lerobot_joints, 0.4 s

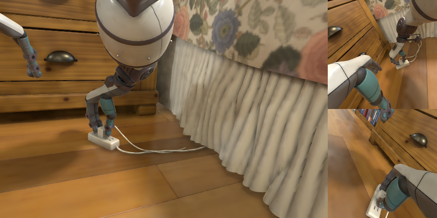R joints 79 3 -54 31 82 -42 -85, 762 43 58, 1 0 -100, 18 98 0, 25, tips 21 31 154, 28 77 155, 6 76 155. L joints 33 28 -27 113 -4 -59 41, 578 166 237, 0 0 -100, -100 0 0, 119, tips 21 13 152, 30 -130 154, 6 -130 154. Torso joints 130. Camera 234 -351 362, 89 32 -33, 36 -93 8
{"right_j1.pos": 79.2, "right_j2.pos": 3.3, "right_j3.pos": -54.2, "right_j4.pos": 30.9, "right_j5.pos": 82.1, "right_j6.pos": -42.2, "right_j7.pos": -84.7, "right_grip.pos": 21, "right_thumb_x.pos": 20.6, "right_thumb_y.pos": 30.8, "right_thumb_z.pos": 154.1, "right_index_x.pos": 27.6, "right_index_y.pos": 77.2, "right_index_z.pos": 155.3, "right_middle_x.pos": 5.5, "right_middle_y.pos": 76.2, "right_middle_z.pos": 155.4, "left_j1.pos": 33.0, "left_j2.pos": 28.4, "left_j3.pos": -27.4, "left_j4.pos": 113.2, "left_j5.pos": -4.1, "left_j6.pos": -59.4, "left_j7.pos": 40.7, "left_grip.pos": 100, "left_thumb_x.pos": 21.4, "left_thumb_y.pos": 13.5, "left_thumb_z.pos": 151.9, "left_index_x.pos": 29.9, "left_index_y.pos": -129.6, "left_index_z.pos": 153.6, "left_middle_x.pos": 5.8, "left_middle_y.pos": -130.1, "left_middle_z.pos": 154.5, "t1.pos": 130.2}

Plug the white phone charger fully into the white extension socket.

{"right_j1.pos": 78.7, "right_j2.pos": 5.4, "right_j3.pos": -55.8, "right_j4.pos": 35.7, "right_j5.pos": 80.6, "right_j6.pos": -42.4, "right_j7.pos": -80.4, "right_grip.pos": 29, "right_thumb_x.pos": 20.6, "right_thumb_y.pos": 26.7, "right_thumb_z.pos": 153.1, "right_index_x.pos": 27.6, "right_index_y.pos": 85.4, "right_index_z.pos": 154.3, "right_middle_x.pos": 5.5, "right_middle_y.pos": 83.9, "right_middle_z.pos": 154.4, "left_j1.pos": 33.0, "left_j2.pos": 28.4, "left_j3.pos": -27.4, "left_j4.pos": 113.2, "left_j5.pos": -4.1, "left_j6.pos": -59.4, "left_j7.pos": 40.7, "left_grip.pos": 100, "left_thumb_x.pos": 21.4, "left_thumb_y.pos": 13.5, "left_thumb_z.pos": 151.9, "left_index_x.pos": 29.9, "left_index_y.pos": -129.6, "left_index_z.pos": 153.6, "left_middle_x.pos": 5.8, "left_middle_y.pos": -130.1, "left_middle_z.pos": 154.5, "t1.pos": 130.3}
